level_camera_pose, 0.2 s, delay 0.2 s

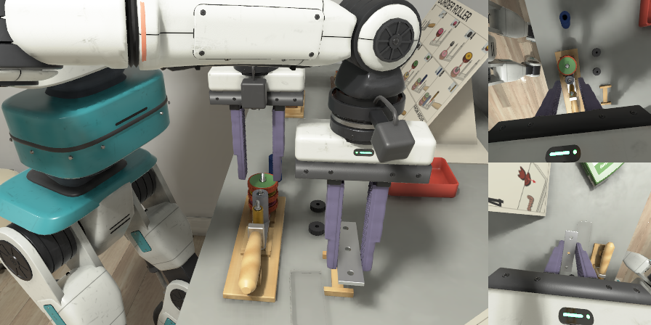R 109 349 376, 0 100 0, -99 0 15, 27. L 10 342 566, 0 100 1, 99 0 -15, 42. Base. Camera 1272, -2 50 87, 100 4 0
R527587344500600500401500515027 L503585392500600501599500485042 B500500500

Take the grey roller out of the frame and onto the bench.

R527587344500600500401500515023 L502586391500600500599500486042
